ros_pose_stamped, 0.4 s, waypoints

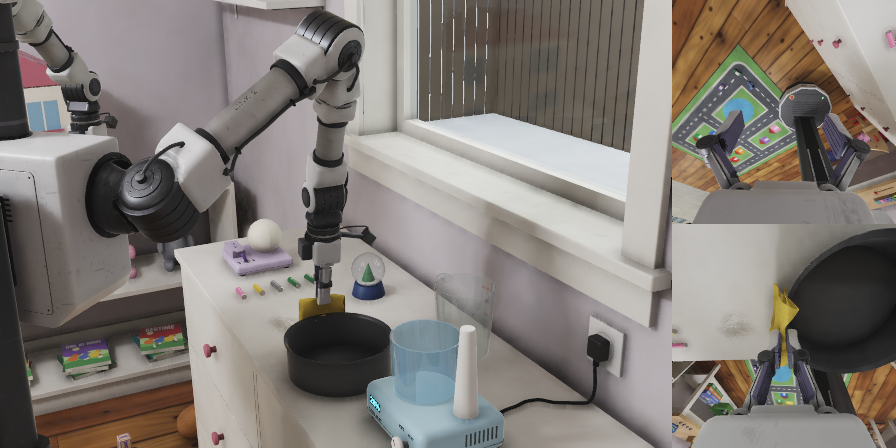R 473 -352 980, 8 8 -99, -77 -63 -11, 6. L 563 244 1145, 0 0 -100, 0 -100 0, 96. Camera -882 -925 1640, 88 35 -33, 36 -93 -3
right_pose: {position: {x: 0.4733, y: -0.3520, z: 0.9801}, orientation: {x: -0.902, y: 0.429, z: -0.018, w: 0.051}}
right_gripper: {position: 0.0065}
left_pose: {position: {x: 0.5635, y: 0.2440, z: 1.1452}, orientation: {x: 1.000, y: -0.002, z: 0.000, w: 0.001}}
left_gripper: {position: 0.0960}

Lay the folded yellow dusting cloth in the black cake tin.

right_pose: {position: {x: 0.4112, y: -0.4041, z: 0.9155}, orientation: {x: -0.903, y: 0.425, z: -0.028, w: 0.062}}
right_gripper: {position: 0.0050}
left_pose: {position: {x: 0.5634, y: 0.2439, z: 1.1452}, orientation: {x: 1.000, y: -0.001, z: 0.001, w: 0.001}}
